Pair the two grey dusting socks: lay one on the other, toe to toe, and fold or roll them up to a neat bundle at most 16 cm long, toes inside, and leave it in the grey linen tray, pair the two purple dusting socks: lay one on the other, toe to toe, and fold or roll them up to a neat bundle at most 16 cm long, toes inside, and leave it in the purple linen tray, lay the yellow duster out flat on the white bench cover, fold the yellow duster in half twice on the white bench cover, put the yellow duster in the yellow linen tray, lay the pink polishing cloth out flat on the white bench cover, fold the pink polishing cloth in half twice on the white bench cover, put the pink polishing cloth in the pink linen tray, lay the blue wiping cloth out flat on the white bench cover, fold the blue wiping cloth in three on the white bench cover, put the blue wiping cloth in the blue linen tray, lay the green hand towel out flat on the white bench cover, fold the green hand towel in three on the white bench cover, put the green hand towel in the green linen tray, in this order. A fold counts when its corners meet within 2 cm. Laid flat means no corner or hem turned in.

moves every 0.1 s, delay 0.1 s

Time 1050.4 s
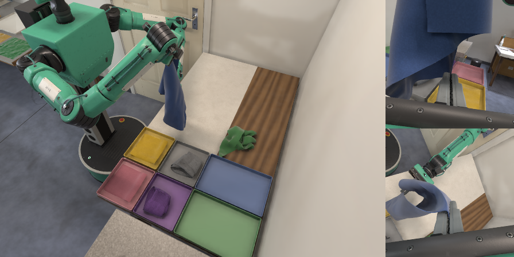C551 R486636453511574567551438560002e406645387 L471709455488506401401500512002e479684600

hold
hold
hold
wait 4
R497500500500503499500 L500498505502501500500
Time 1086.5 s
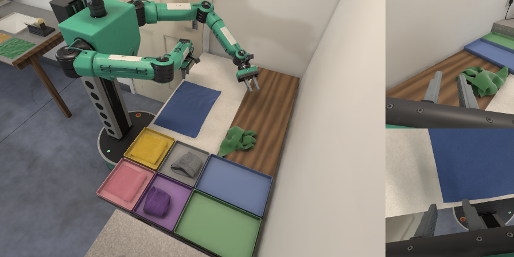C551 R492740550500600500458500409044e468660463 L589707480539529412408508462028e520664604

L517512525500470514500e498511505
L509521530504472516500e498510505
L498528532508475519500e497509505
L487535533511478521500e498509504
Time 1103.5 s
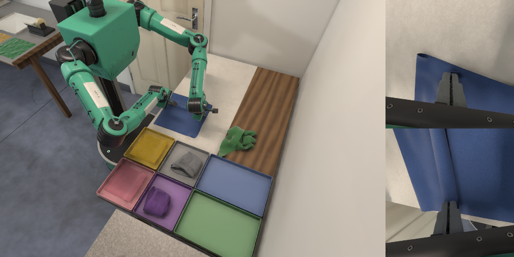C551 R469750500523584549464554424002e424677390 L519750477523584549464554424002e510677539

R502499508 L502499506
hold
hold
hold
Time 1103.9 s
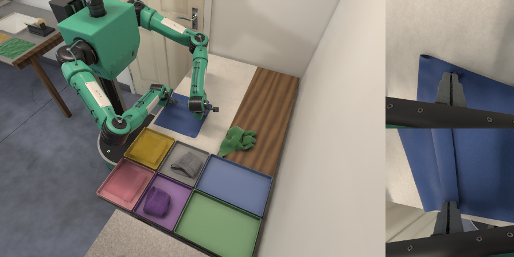C551 R470750502523584549464554424002e426678392 L520750479523584549464554424002e510677541

R501494504498500501500 L500493504498500500500
R503488508496500502500 L502487508496500502500
R505483512494500503500 L505483512494500503500
R505482514492500503500e528480518 L505481513493500504500
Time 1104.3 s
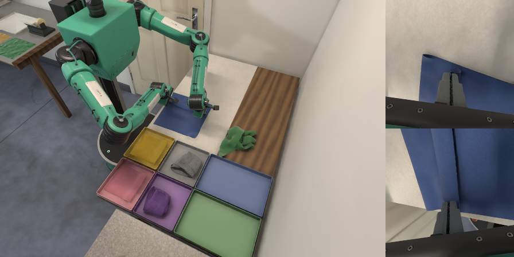C551 R471748503522586547463552423002e429677394 L521748480522585547463552423002e512675544

R506482514491500504500e531477523 L505481514491500504500e513490530
R506483514490500505500 L505483514490500504500
R505486513491500504500 L505486513491500504500
R503490511493500503500 L504490511493500504500
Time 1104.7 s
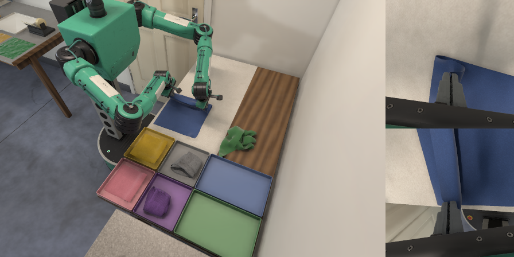C551 R474741509517592536461540417002e441668402 L523741485518592536461540417002e518671557

R501494505496500502500 L502494506
L500497502
hold
R499499500
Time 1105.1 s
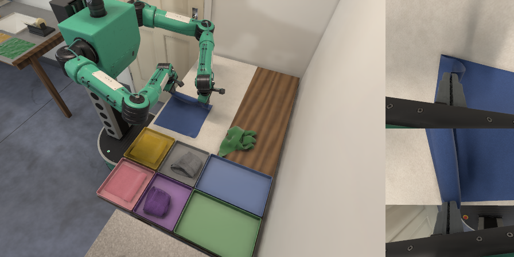C551 R475738512514595530460533415002e446664408 L525738488514594530459533415002e519671563

hold
R499501500501500499500 L499501499
R497505496503500498500 L497504496502500499500
R495509492505500498500 L495508493505500497500
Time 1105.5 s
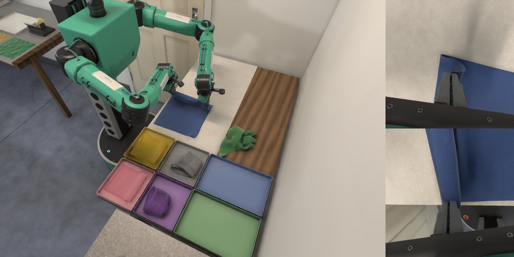C551 R475738512514594530460533415002e446665407 L525738488514594530459533415002e519671563

R494511490507500497500 L494511491507500496500
R494512489507500496500 L495512490508500496500
R493513489507500496500 L494514490508500496500
R494513490507500496500 L494513490507500497500
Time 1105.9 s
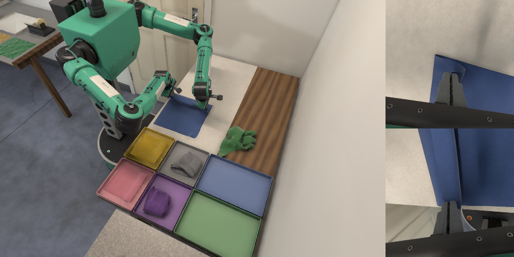C551 R473743508518591538461542418002e438671400 L523743484518590539461543418002e517673554

R494512490507500497500 L495513491506500497500
R495511491506500498500e481508487 L496510492505500497500
R495510493505500498500 L496509494504500497500
R497506496503500498508 L498505497503500498508
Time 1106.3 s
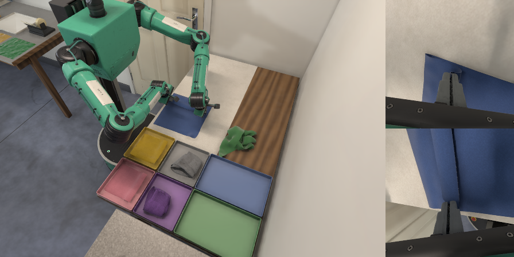C551 R471748503522586547463552423002e429676394 L521749480522585547463552423002e512676544

R499501501 L500501501
R502497504500500500511 L501497504500500500516
R502496506 L501496506
R502496506500500500510 L501496506500500500510e502495502
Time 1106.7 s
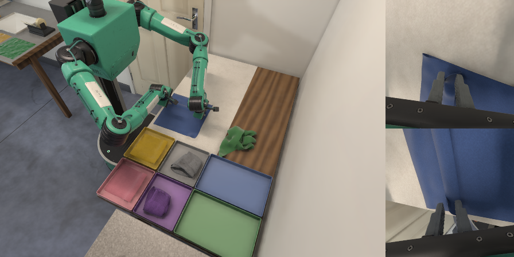C551 R471750503523584549464554424020e427678392 L521750479523584549464555424020e511677542

R501496506 L501496506e502491501
R501496504 L500496505e502492500
hold
hold
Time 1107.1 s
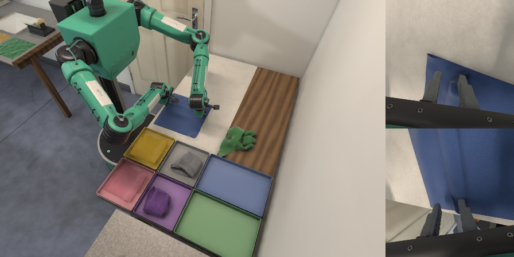C551 R471748504523584550464555424030e428677393 L521748481524584550464555424030e512674543

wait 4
L500499501
hold
hold
hold
R499500501495500502504 L499499501496500502504
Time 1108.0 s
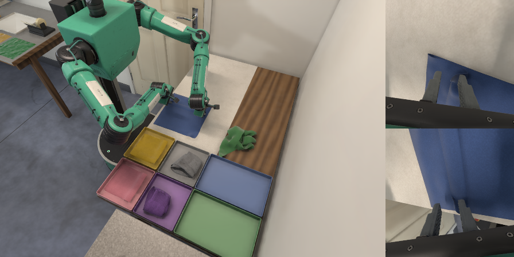C551 R472748504523584550464555424030e428677393 L521748482523584550464555424030e512674543

R499500500491500504510 L499499500491500504510
R499499501487500506500 L500499500487500506500
R499500501485500507506 L499499500485500507506
R499501500484500507500e530481525 L499500499484500508500
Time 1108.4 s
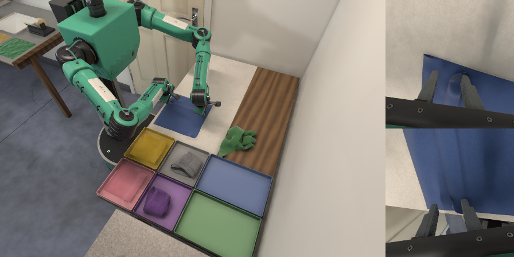C551 R471748504516592535461538417046e437672400 L521748481517592535461539417046e516674552

R498502499483500508504 L498501499483500508504
R498502498482500508500 L498502499482500508500e507507532
R498503498482500508500 L498502499482500508500
R498503497483500508500 L498503498483500508500
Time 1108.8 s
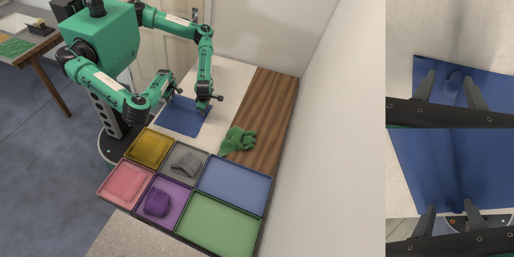C551 R471749503507599514458516411050e446667408 L521749480507599514458516411050e518676562

R498503497485500508500 L498503498485500507500
R498503496487500506500 L498503497488500506500
R498503497490500504505 L497503497490500505505
R498501498495500502500
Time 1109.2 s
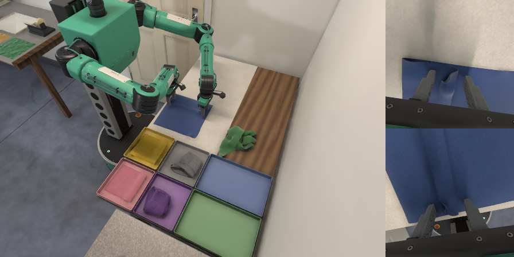C551 R470751502497600493457492410050e454663420 L520751479497600494457493410050e519681574

R498500499498500501497 L499500499498500501497
hold
hold
hold
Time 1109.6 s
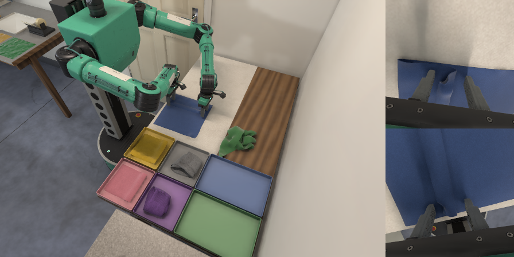C551 R470751502495599490458489410052e456663422 L520751479495599491457489410052e518682576

hold
hold
hold
R499499499 L498498499
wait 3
R499501502499500501500 L500501500498500500500
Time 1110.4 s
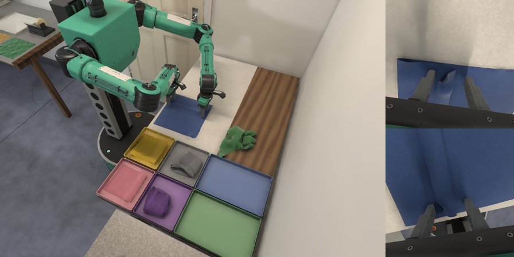C551 R470751501495599490458489410052e456663422 L520751479495599491457490410052e518682576

R500502503497500501500 L501502500497500501500
R500502503496500501500 L500503500497500502500
R499501500497500501500 L499502499497500501500
R496500494498500501500 L497500496497500501500
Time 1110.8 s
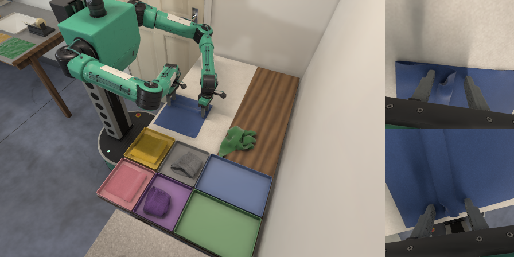C551 R471752502494599486458485411052e457663425 L520752479494599487458486411052e518683577

R494499491498500501500e498495495 L495498492
R493497489e497494493 L494496489
R493496488e495494490 L493495488
R492495487 L493494488
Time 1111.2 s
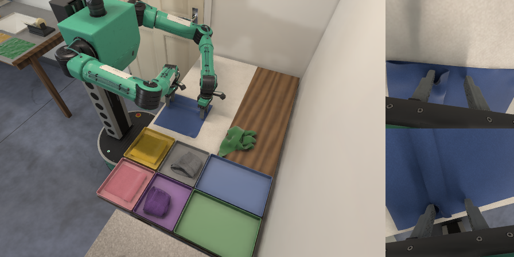C551 R468752499492598484458483411052e457662424 L519752475493599485458483411052e518684576

R493493487 L493492487
R492494486 L492495487
R493495485 L492496486
R492498484501500500500 L491499485
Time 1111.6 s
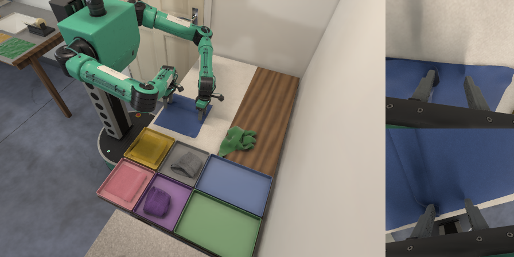C551 R465750492492598484458483411052e453659417 L516750469493599485458483411052e517684570

R492502483502500499500 L490502483501500499500
R491503482503500498500 L490503482503500498500
R490502481504500498500 L490501480504500498500e495496470
R490497481505500498500 L490496480505500498500
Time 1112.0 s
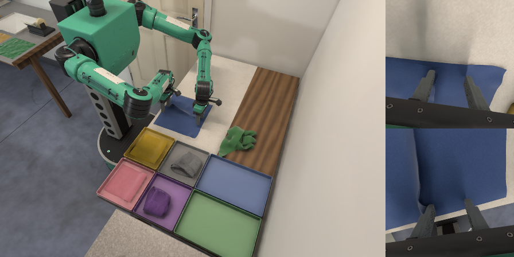C551 R463750486494599488458487410052e449659411 L512751462494599488457486411052e516684563

R491491481506500497500e476491473 L491491481506500497500
R491484483506500497500e474488472 L491485482506500496500
R491480485506500497500e473488473 L491481484506500496500
R493481489504500498500 L493481489505500498500
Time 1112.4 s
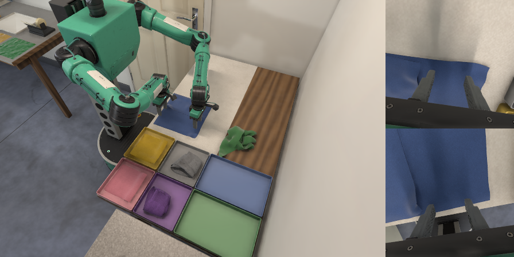C551 R459746478498600496457496410052e439656399 L509747454499600496457496410052e514680550

R496483492503500499500 L496482493503500499500
R498491497 L498491498
hold
R500499501 L500499501
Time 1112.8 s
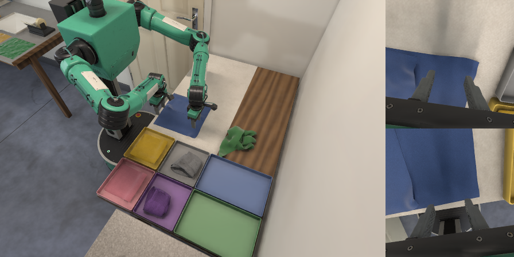C551 R458741475500600500457500410052e432653393 L507741451500600500457500410052e512676544

hold
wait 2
L500499502
R500499502
hold
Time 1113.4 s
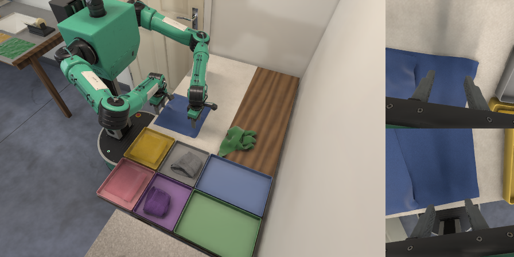C551 R458741475499600500457500410052e432653393 L508741451500600500457500410052e512676544

hold
hold
R497504495500500499497 L497503496500500500497
R495509489500500499504 L494508490500500500505
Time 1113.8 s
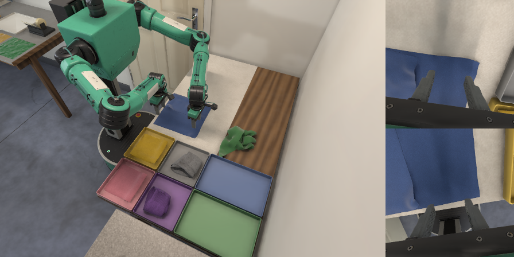C551 R458741475499600500457500410052e432653393 L508741452500600500457500410052e512676544

R493514484 L492513484
R492516483 L491516481500500499500
R492519483 L491519482
R493521485500500500500e487509491 L492520485
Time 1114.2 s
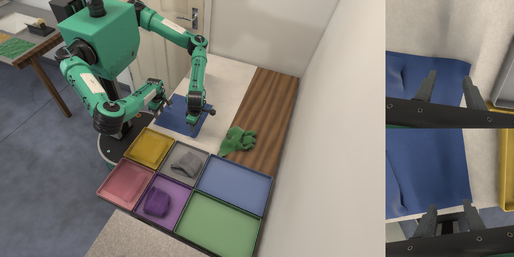C551 R455747468500600500457500410046e425657387 L505748444500600501457501410047e507680536

R495520490e492508494 L495518489
R497516494500500500493 L497515494500500500492
R500508499 L499508499
R501502502499500500494 L500501502499500500489
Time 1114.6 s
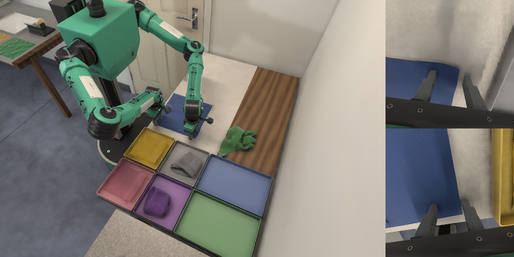C551 R453755464500600501457501410039e423659386 L503755440500600501457501410044e504684532

R501502504 L500501504
R501501504500500500492 L500501505499500500493
R501501505 L501501505
R501502505500500500494 L501501504500500501494e501498501
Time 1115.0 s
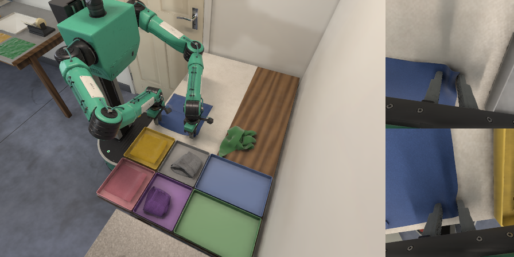C551 R454755465500600500457500409026e424660387 L503755441501600500457501410026e504684533

R501502505 L502501505
R502502506500500500493 L502501505500500500495
R502502506 L502501506
R502502506500500500495 L502501506500500500495
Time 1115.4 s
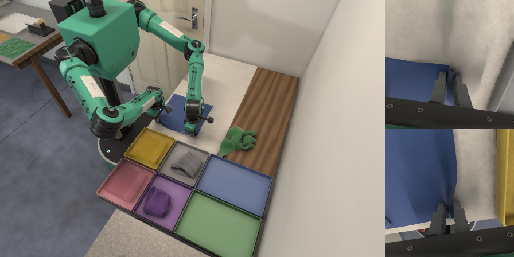C551 R455755466500600500458500409013e425660388 L504755442501600500457501410014e505683534

R502502506 L502501506
R501501506500500500495 L502501505500500501495
R501501506 L502501506
R502501506 L502501506
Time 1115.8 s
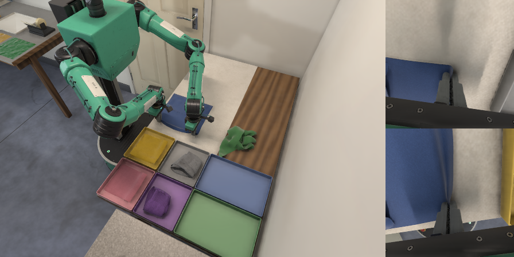C551 R455755467499600500458499409002e427660389 L504755443500600500457501410003e506683535

hold
L501501504
hold
hold
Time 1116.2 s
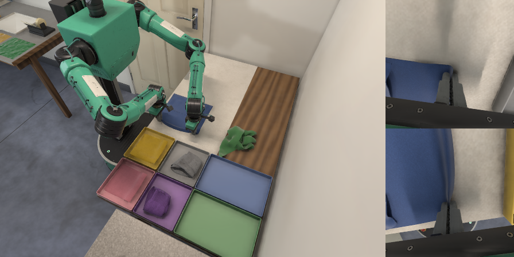C551 R456755468499600500458499409002e428660390 L505755444500600500457500410003e506683536

R500494503 L501494505
R501487505 L502486507
R502479508 L503478508
R502476510e506486504 L503475510
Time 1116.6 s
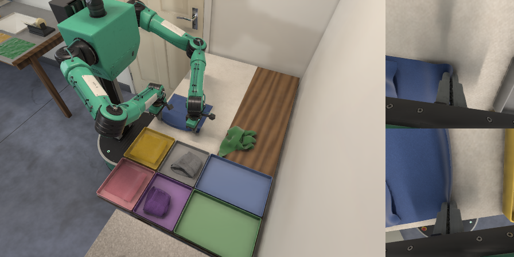C551 R456751469499600500458500409002e428659390 L506751446500600501457500410003e507682537

R504476513e509486506 L505476513
R506479516 L506479516
R507483517 L507483517
R506488515 L505487515
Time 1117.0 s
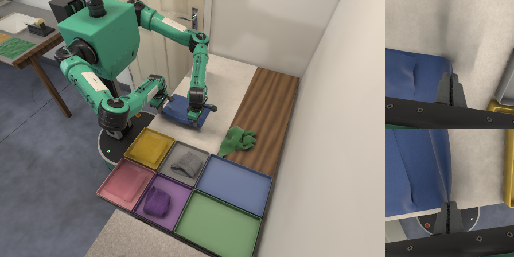C551 R458742475500600500458500409002e431654392 L508742451500600500457500410003e511677543

R503493510 L503492509
R500497504
L499499501
hold
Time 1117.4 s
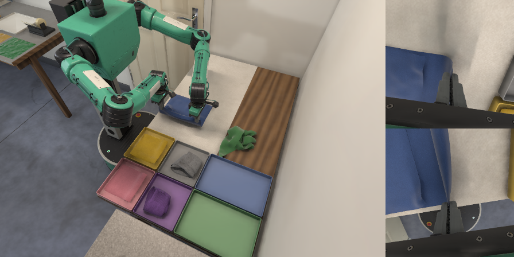C551 R459740478499600500458499409002e434653395 L509739454500600501457500410003e513676546

hold
R500499502 L500499502
R501496505 L501496506
R503493509 L503493510
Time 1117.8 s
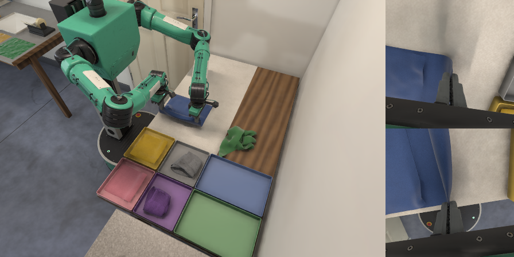C551 R460739478499600500458500409002e435653395 L509739455500600501457501410003e514676547

R505491514e510494508 L505491515
R506491517e513494512 L506490518
R507491519499500500500 L508490520498500500500
R508492521498500501500 L508492520497500501500e508496524
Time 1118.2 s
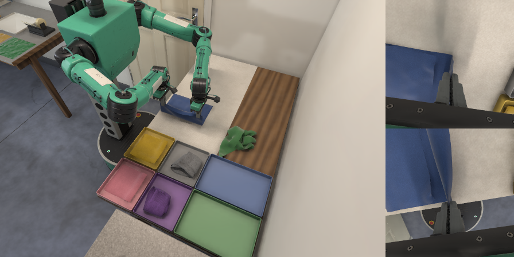C551 R462736483499600500458499409002e438651399 L511736460500600500457500410003e516674552

R509493523496500502500 L509494521496500502500
R510495524494500502500 L510496522495500503500
R510499524493500503500 L511499523493500504500
R509501523492500504500 L511501523491500504500
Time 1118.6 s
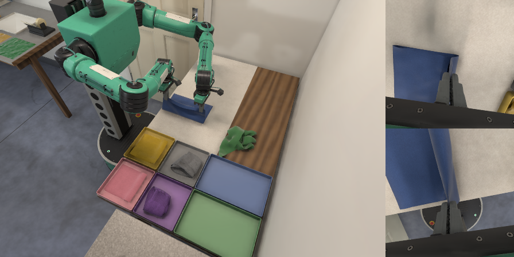C551 R466734493497600493458492410002e448649409 L516734469497600493457493410003e519673564

R508503521491500504500 L509504521491500504500
R508505520491500504500 L507506519491500504500
R507507517491500504500e518502535 L506507516491500504500
R506508514492500504500e515503533 L506507514492500504500e498509527
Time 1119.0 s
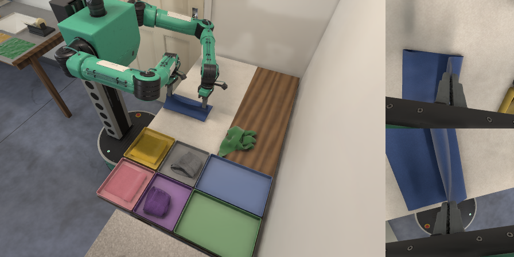C551 R470736501490598481459478412002e457650425 L520736478491598481458479412003e520678579

R505507511493500503500 L505507512493500504500
R503506508494500502500 L504506509494500503500
R501504504 L501504506
hold
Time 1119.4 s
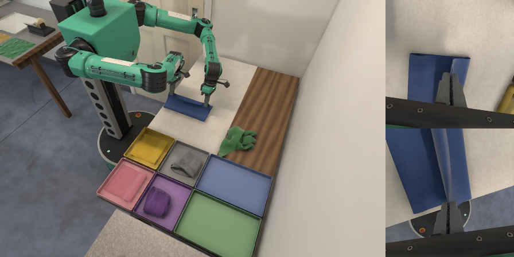C551 R472739506486595471460468414002e463651437 L522739483486595471459468414003e519681590

R499499499500500500500 L499499499
hold
hold
hold
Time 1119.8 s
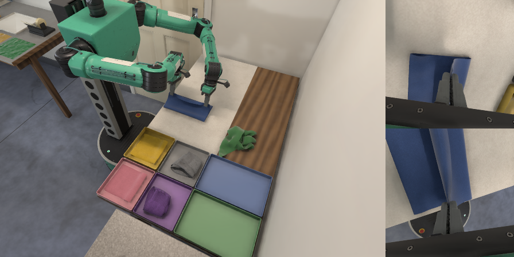C551 R472739506486595471460468414002e463652438 L522739482486595471459468414003e519682591

hold
L498499499
hold
hold
hold
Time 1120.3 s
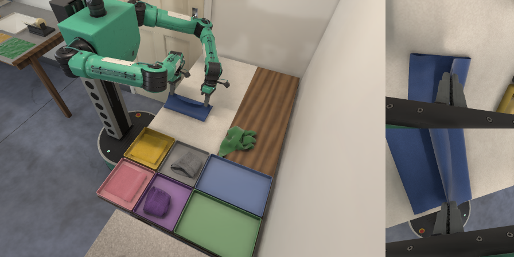C551 R472739506486595471460468414002e463652438 L522739482486595471459468414003e519682591

R500500502498500501500 L500500502498500501500
R501502505496500502500 L501501505496500502500
R502503508495500502500 L503502508494500502500
R502503509494500503500 L503502509493500502500
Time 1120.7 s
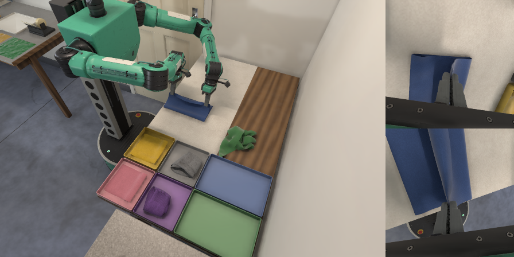C551 R473740507484593467460464416002e464652441 L523740484485593468460464416003e518683593

R503504508493500503500 L503503509493500503500
R503505508493500503500 L504504507494500503500
R502505508495500502500 L504506506495500503500
R502504506496500502500 L502504505496500502500
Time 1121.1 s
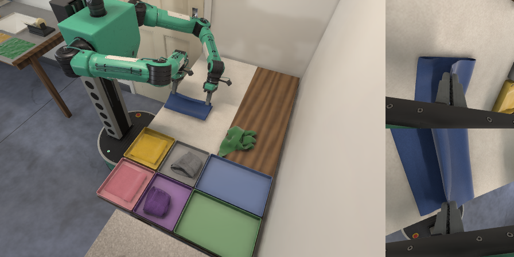C551 R475742511480589459462454420002e466655450 L525742487481589459462455419003e516686600

L500502504497499501500
R499500501
hold
hold
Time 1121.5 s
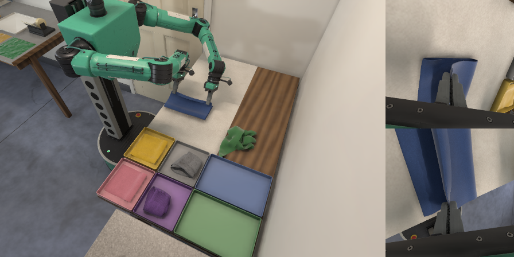C551 R475743512479587456463452421002e467656454 L525743489480587456463452421003e515687603

hold
hold
R499499499
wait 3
R499503501498500500500 L499503501499500500500
R500507503497500501500 L499507502498500501500
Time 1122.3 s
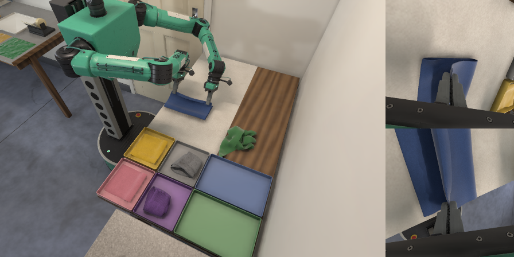C551 R475743512479587456463452421002e467656454 L525743489480587456463452421003e515687603

R500510505497500501500 L500511505497500502500
R501511505497500501500 L501511506497500502500
R500510504497500501500 L501510506497500501500
R500508503497500501515 L501508504497500501515
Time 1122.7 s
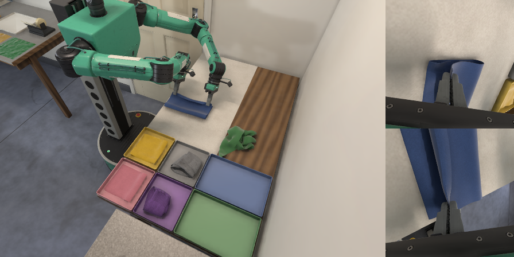C551 R476748514477585452464447423002e468659459 L526748491478585453464448423003e513690606

R499503500499500501507 L499503501498500500507
R498499498500500500517 L498499497499500500517
R497497496 L497496495
R497496495500499500513 L497495495500500500522
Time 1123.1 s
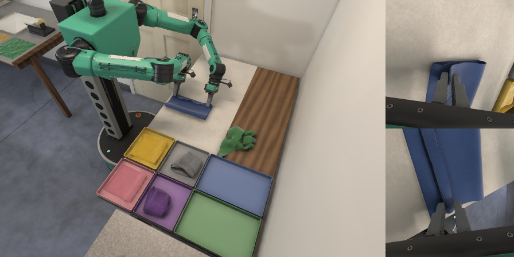C551 R476749514476584451464446424019e468661461 L526749491477584451464445424009e512692607

R497495495 L496496495
R497496495500500500500 L496496495
hold
hold
